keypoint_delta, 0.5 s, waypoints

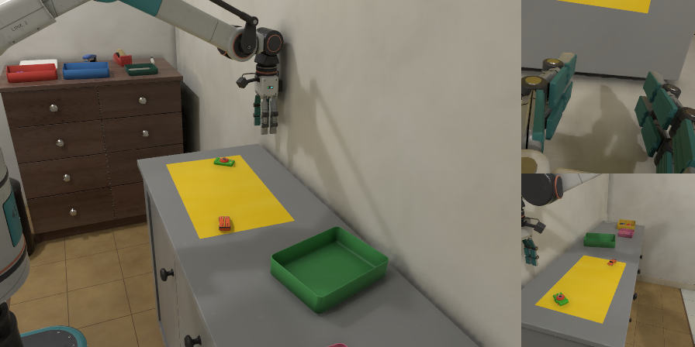R 31 461 1273, 1 100 1, -27 0 96, 70. Camera 580, 2 45 89, 100 -4 0

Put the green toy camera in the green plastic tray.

R377525447452500498541500500
